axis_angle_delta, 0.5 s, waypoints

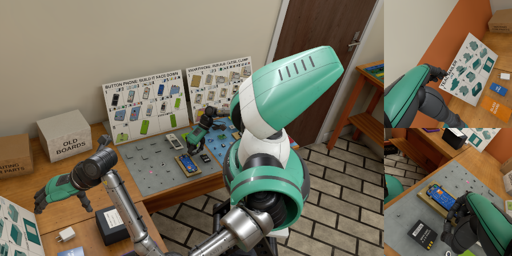R 197 -432 853, -9 9 -99, 72 69 0, 0, tips 17 35 106, 19 57 107, 6 43 67, -10 41 59, -22 41 53. L 530 276 1293, 0 0 -100, -100 0 0, 96, tips 15 12 123, 21 -106 124, 4 -106 125, -13 -107 122, -28 -104 102. Base. Camera 237 854 2098, 0 -76 -64, -99 -9 11

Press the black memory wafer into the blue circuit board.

right position: 1.6 3.3 0.0; rotation: 0.07 0.00 -1.00 6.1; gripper: 0.0; thumb: 0.0 0.2 -0.1; index: 0.0 -0.3 -0.1; middle: 0.0 0.0 0.0; ring: 0.0 0.0 0.1; little: 0.0 0.0 0.0
left position: 0.0 0.0 0.0
base: 0.0 0.0 0.0
